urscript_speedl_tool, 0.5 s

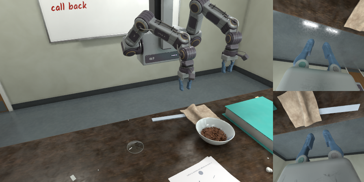R 225 439 806, 2 100 1, -95 2 -30, 23. L 490 414 939, -1 100 0, -96 -1 -27, 23. Base. Camera 601, -3 48 87, 100 6 0

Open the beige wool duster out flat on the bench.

speedl(in_tool([0.080, 0.008, 0.098, 0.03, -0.01, -0.06]), a=5) # right
rq_move(172) # right
speedl(in_tool([0.122, 0.159, 0.101, -0.03, 0.01, -0.02]), a=5) # left
rq_move(172) # left
set_base([0.000, 0.000, 0.000])
